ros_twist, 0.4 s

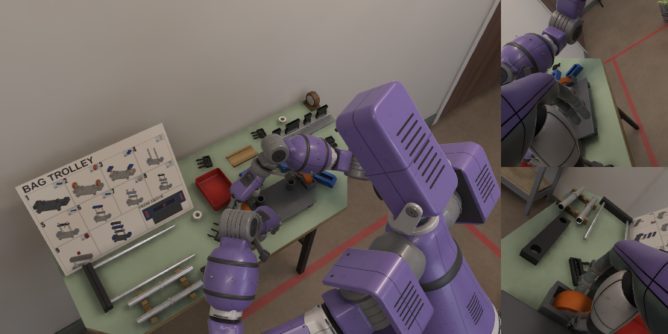R 516 39 59, 1 2 -100, 27 96 3, 18, tips 14 31 124, 24 64 125, 6 64 125, -10 42 56. L 372 143 182, 10 0 -99, 4 100 1, 56, tips 15 -11 124, 24 -82 125, 6 -83 125, -10 -40 66. Base. Camera 59 634 1223, 37 -49 -79, -77 -63 3

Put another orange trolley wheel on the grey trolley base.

right_twist: {linear: {x: -0.001, y: -0.003, z: 0.024}, angular: {x: -0.01, y: -0.01, z: 0.00}}
right_gripper: {position: 0.023}
right_thumb: {thumb_x: -0.005, thumb_y: -0.062, thumb_z: 0.022}
right_index: {index_x: 0.005, index_y: 0.036, index_z: 0.010}
right_middle: {middle_x: 0.001, middle_y: 0.036, middle_z: 0.013}
right_ring: {ring_x: 0.000, ring_y: 0.000, ring_z: 0.000}
left_twist: {linear: {x: 0.000, y: 0.000, z: 0.000}, angular: {x: 0.00, y: 0.00, z: 0.00}}
left_gripper: {position: 0.057}
left_thumb: {thumb_x: 0.000, thumb_y: 0.000, thumb_z: 0.000}
left_index: {index_x: 0.000, index_y: 0.000, index_z: 0.000}
left_middle: {middle_x: 0.000, middle_y: 0.000, middle_z: 0.000}
left_ring: {ring_x: 0.000, ring_y: 0.000, ring_z: 0.000}
cmd_vel: {linear: {x: 0.000, y: 0.000}, angular: {z: 0.000}}
